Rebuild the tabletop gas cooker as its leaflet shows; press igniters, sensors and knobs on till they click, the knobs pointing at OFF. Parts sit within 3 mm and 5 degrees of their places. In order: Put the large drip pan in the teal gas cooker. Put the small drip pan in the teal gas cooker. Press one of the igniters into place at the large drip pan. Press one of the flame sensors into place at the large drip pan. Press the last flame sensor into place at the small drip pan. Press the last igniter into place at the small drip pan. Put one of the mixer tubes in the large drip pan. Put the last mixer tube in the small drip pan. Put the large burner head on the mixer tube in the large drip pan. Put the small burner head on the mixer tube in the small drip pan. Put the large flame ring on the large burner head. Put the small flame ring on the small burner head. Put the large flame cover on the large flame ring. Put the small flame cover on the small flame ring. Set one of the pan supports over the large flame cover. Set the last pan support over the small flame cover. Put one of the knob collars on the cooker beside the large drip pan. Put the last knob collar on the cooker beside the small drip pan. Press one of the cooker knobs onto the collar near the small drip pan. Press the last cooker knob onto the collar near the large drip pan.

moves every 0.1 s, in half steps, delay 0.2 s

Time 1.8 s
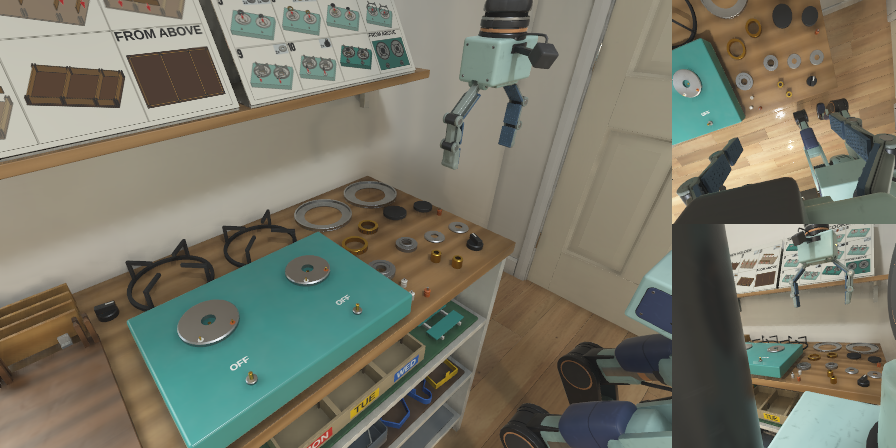C533 R561564402500600500581500559138e640465374

hold
B500501500
B499504500
B499508501
B498512502
B498516502
B497519502
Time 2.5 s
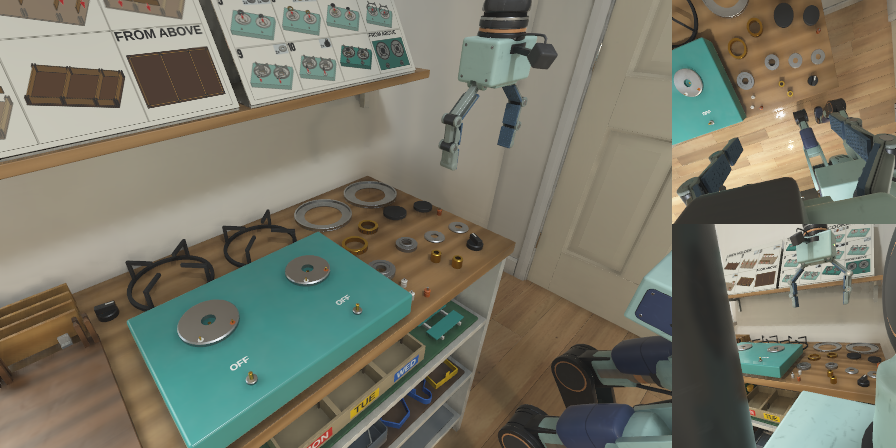C533 R560564400499600500581500559138e638465372

B497522503
B496526504
B496528504
B496531503
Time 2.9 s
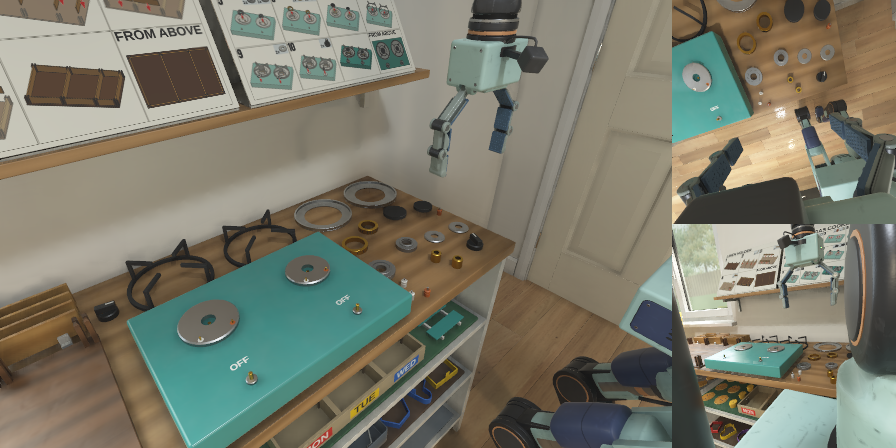C533 R554564394499600500580500560138e632465366

B496532504
B495534504
B495536505
B494537505
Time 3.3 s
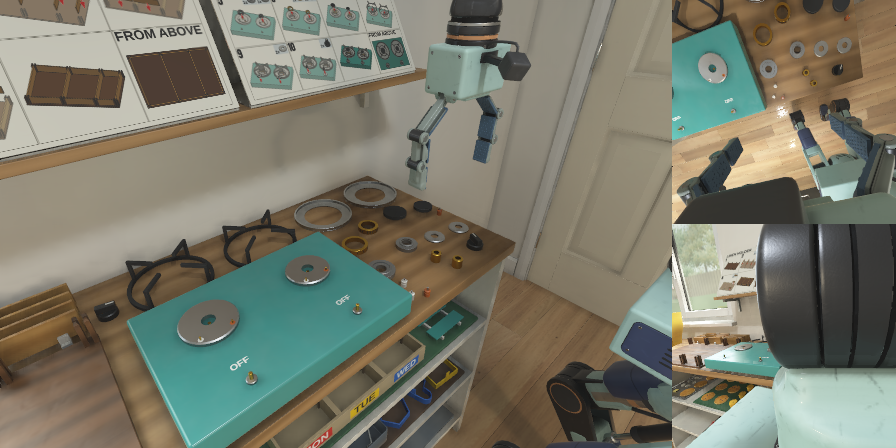C533 R544564383500600500579500561138e623465357

B494538505
B495538504
B495537504
B495537505
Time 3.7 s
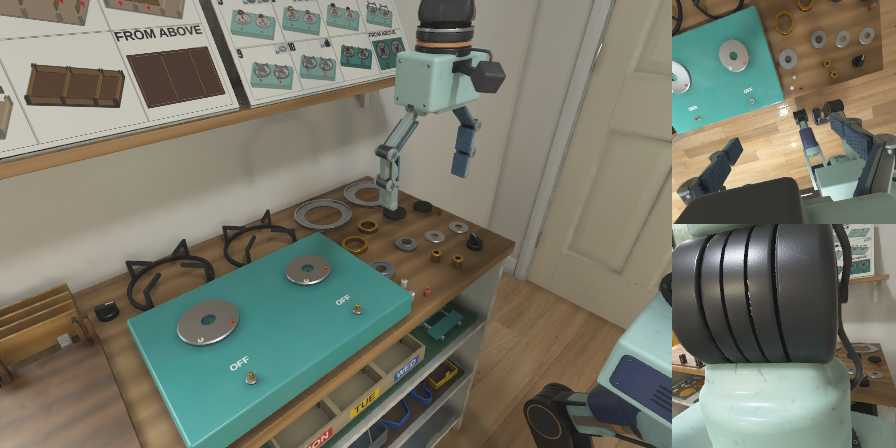C533 R530564368500600500578500562138e608465341

B495536505
B495535504
B495532504
B495530504
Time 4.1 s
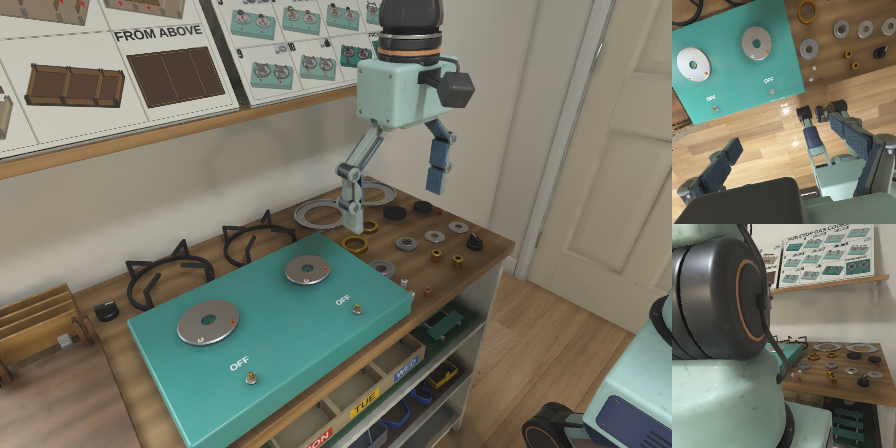C533 R518564355500600500578500563138e597465329

B496528504
B497526503
B497523503
B497519502
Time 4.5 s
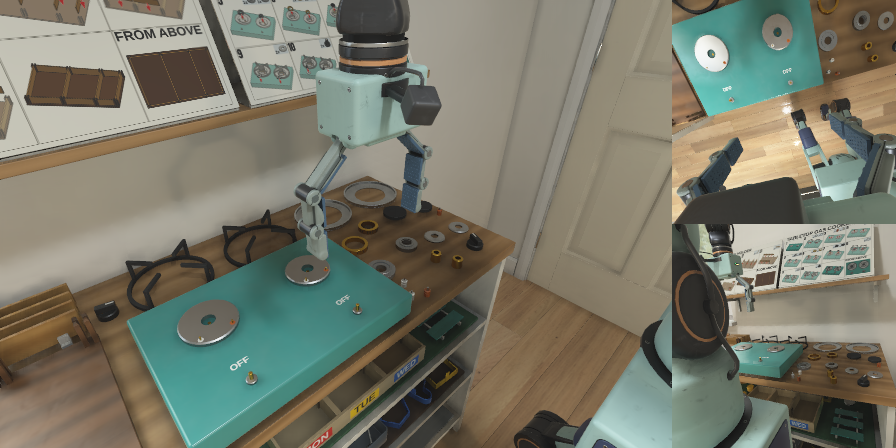C533 R510564345500600500577500564138e590465322

B497515502
B498511502
B499508501
B500505500
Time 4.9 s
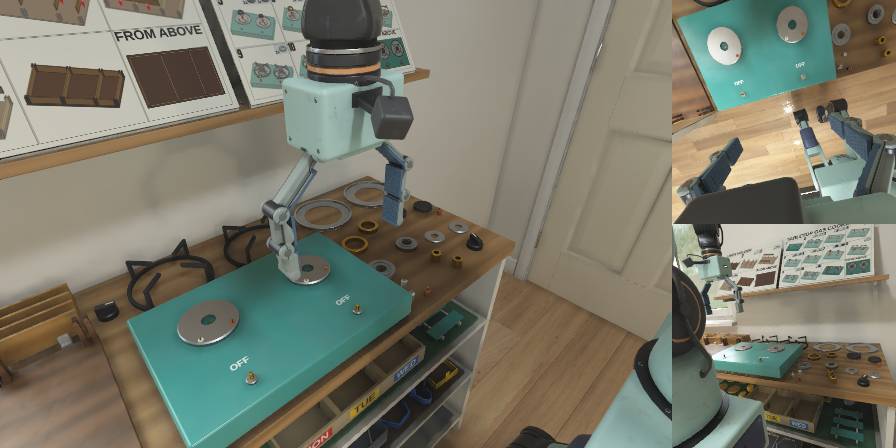C533 R504564337500600500576500564138e584465315

hold
hold
hold
R500504500
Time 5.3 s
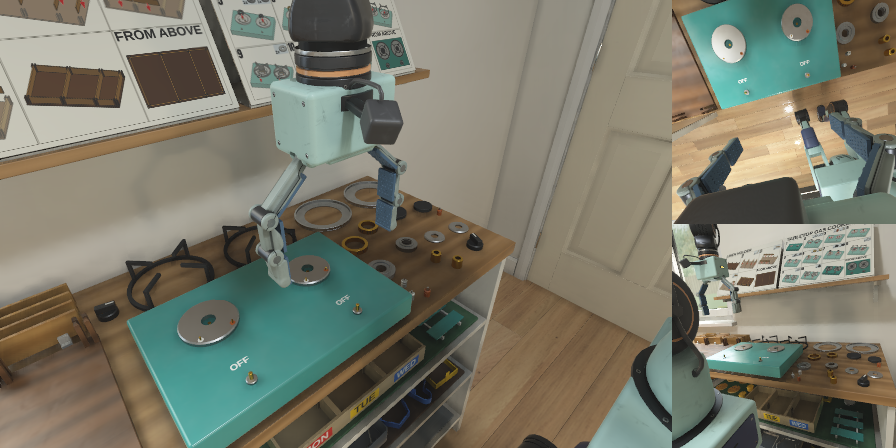C533 R502564336500600500576500565138e582465313

R500518500e500516500
R500534500e500534500
R500546500e498544501
R500550500e498544501
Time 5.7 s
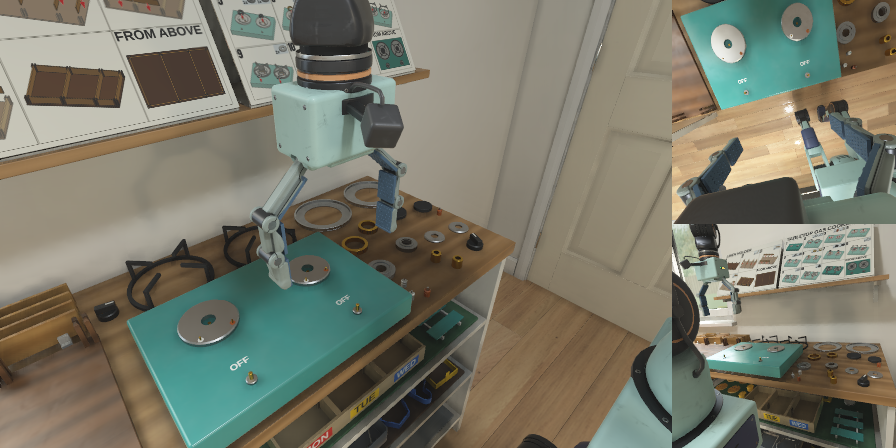C533 R502567336500600500576500565138e582469313

R500546500e498542501
R500542500e500542500
R500536500e502540499
R500528500e504540499
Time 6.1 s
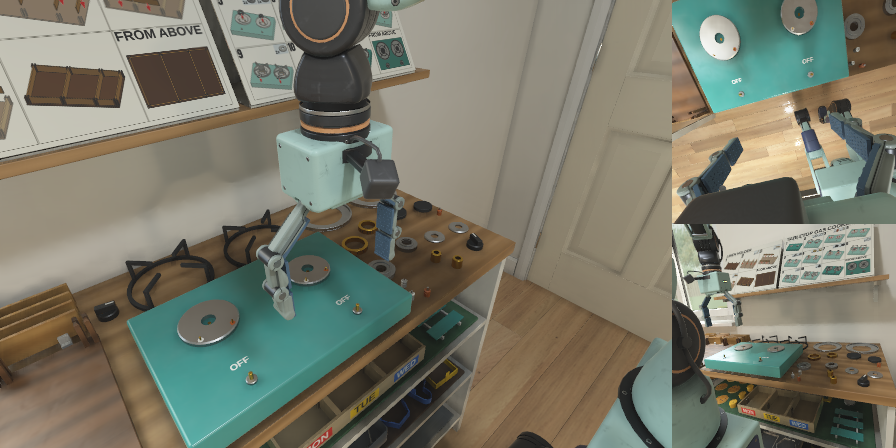C533 R502576336500600500576500565138e582476313

R500514500e504526499
hold
hold
hold
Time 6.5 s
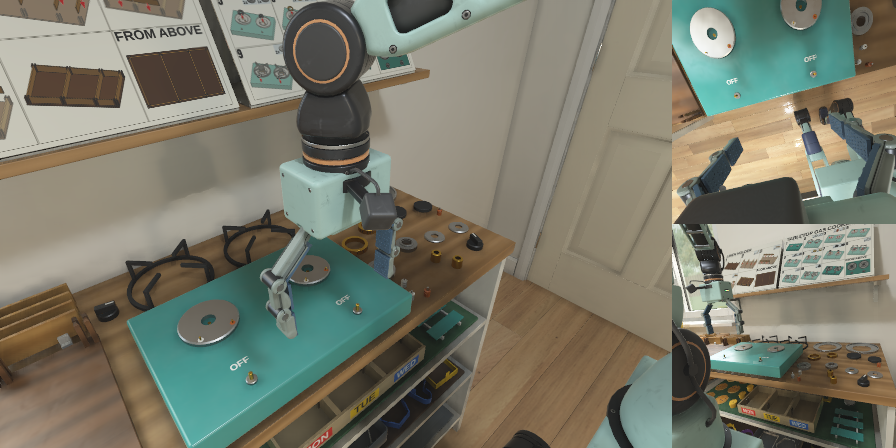C533 R502582336500600500576500565138e582484313

hold
R496506516502500501460
R491510534505502503460
R487512562506502505460
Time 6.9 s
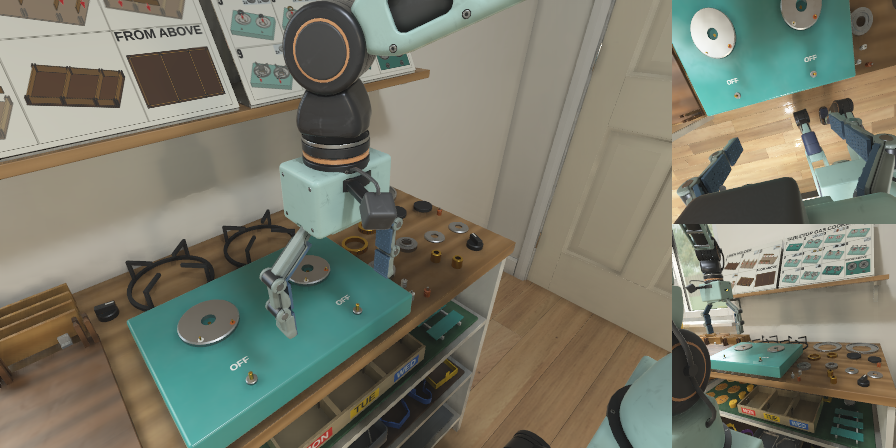C533 R502582336500600500576500565138e582483313

R482514587509502508460
R477518599514502511460
R475520604516504510460
R475520604514504511460
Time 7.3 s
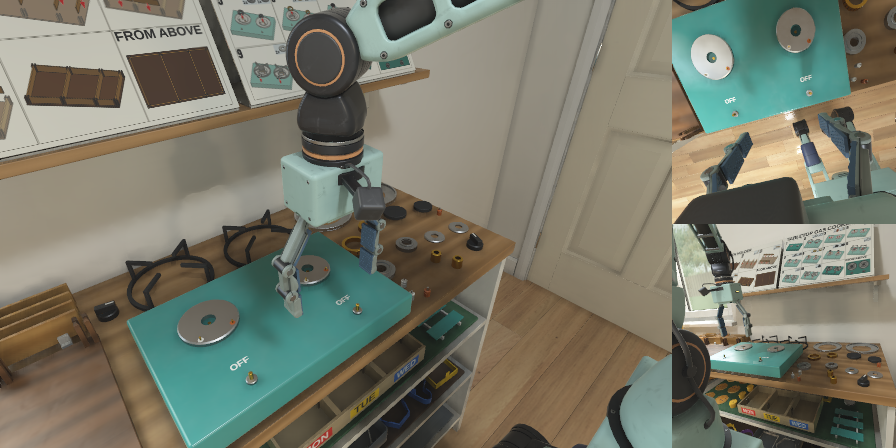C533 R500585348496600505577500564105e579484317

R473520606514504511460
R476522607514502511460
R477522605514502511471
R478522607516504512500
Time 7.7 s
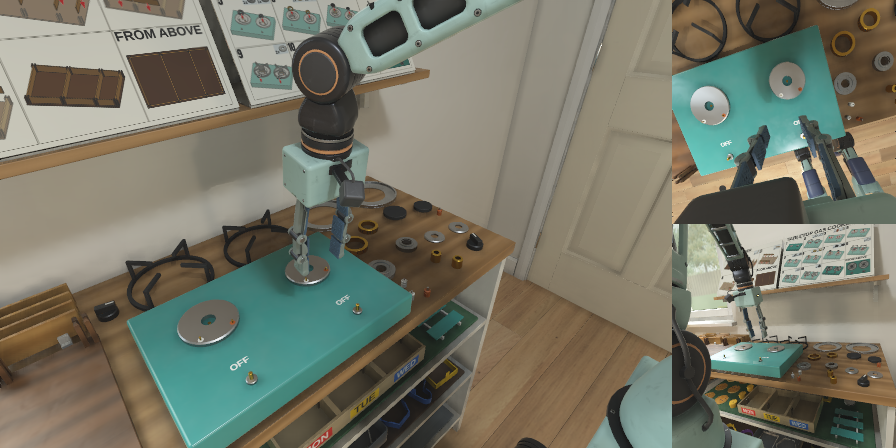C533 R494589371489598515579499561047e574487324

R476524607516504512500
R476524607516504510500
R476526607514504511500
R475526604514502512500
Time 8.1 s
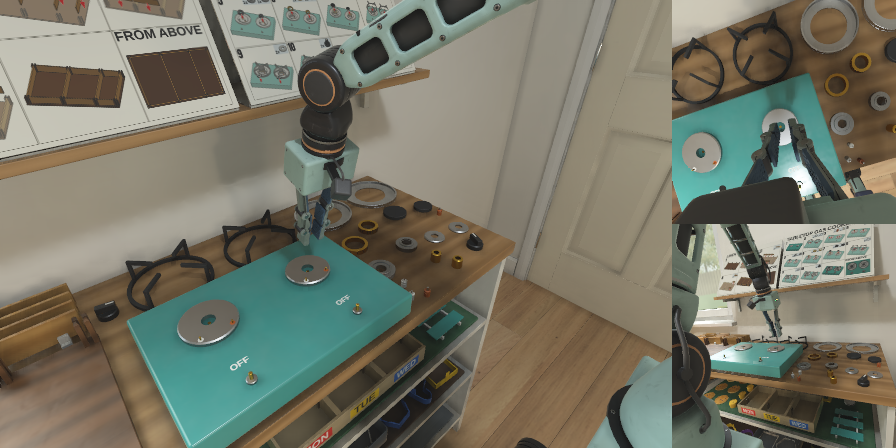C533 R489594395482595525580499560018e567491333

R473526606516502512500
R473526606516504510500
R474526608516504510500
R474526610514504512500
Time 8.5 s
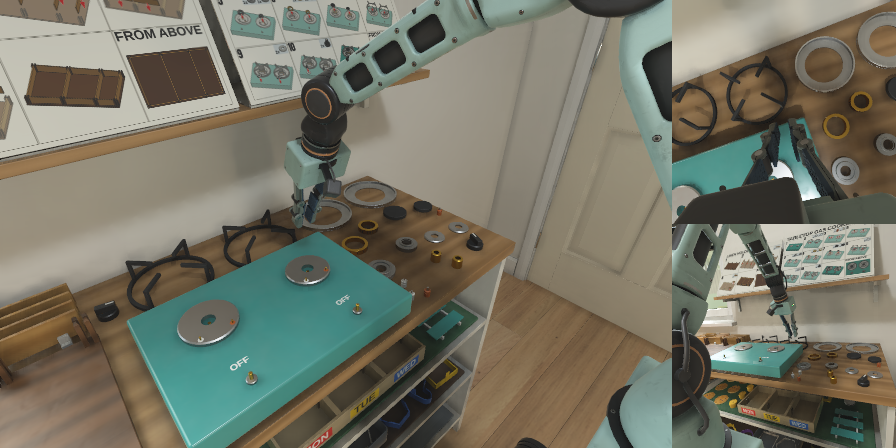C533 R483600418476591534582500558018e561498344

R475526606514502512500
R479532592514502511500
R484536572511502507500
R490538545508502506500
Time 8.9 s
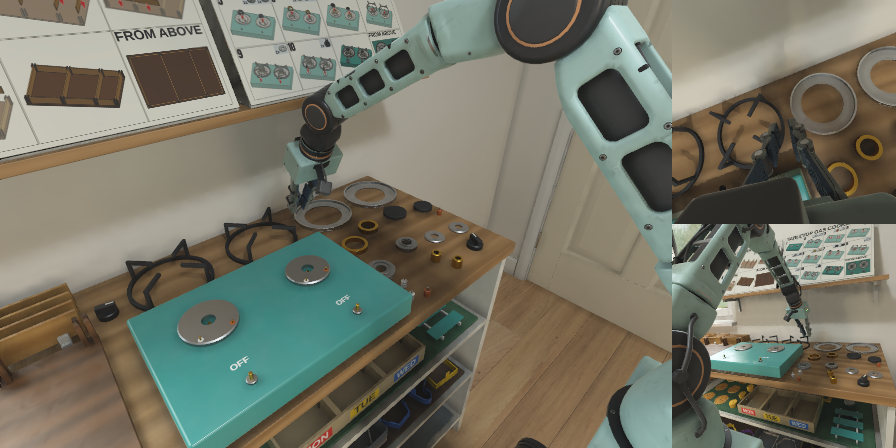C533 R478606442471585543583500555018e555509355

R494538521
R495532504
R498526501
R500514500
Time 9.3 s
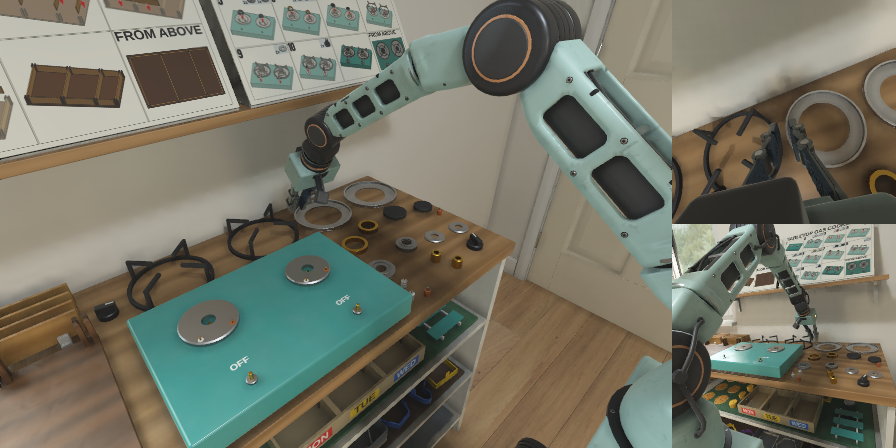C533 R476615453468582548584501554018e551517362

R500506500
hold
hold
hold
